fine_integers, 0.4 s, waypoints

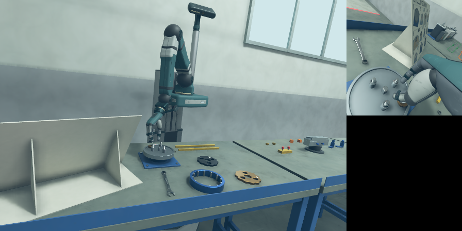R 267 -353 107, 26 4 -97, 13 -99 0, 13, tips 15 27 125, 16 66 126, 6 44 74. Base. Camera 1010 -874 404, -75 63 -18, 63 77 10
26747,-35274,10654,-30871,-2022,-4062,1335,1527,2661,12476,1552,6617,12603,587,4374,7396,0,0,0

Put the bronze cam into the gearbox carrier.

24379,-35436,9503,-31064,-5225,-1293,2584,1518,1867,12465,1556,7553,12549,582,4364,7396,-1,0,-4
